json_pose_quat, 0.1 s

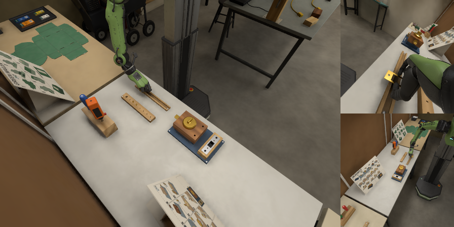R 35 -462 22, 1 11 -99, 100 3 2, 14, tips 17 26 107, 17 66 108, 6 44 65, -10 42 58. Base. Camera 610 -843 806, -38 39 -84, 71 70 1
{"arm": {"position": [0.035, -0.462, 0.022], "rotation": [0.032, -0.695, -0.717, -0.044], "gripper": 0.014, "thumb": [0.017, 0.026, 0.107], "index": [0.017, 0.066, 0.108], "middle": [0.006, 0.044, 0.065], "ring": [-0.010, 0.042, 0.058]}, "base": [0.000, 0.000, 0.000]}

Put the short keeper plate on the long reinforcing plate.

{"arm": {"position": [0.038, -0.463, 0.025], "rotation": [0.030, -0.691, -0.720, -0.052], "gripper": 0.000, "thumb": [0.017, 0.029, 0.105], "index": [0.018, 0.061, 0.106], "middle": [0.006, 0.045, 0.065], "ring": [-0.010, 0.041, 0.059]}}
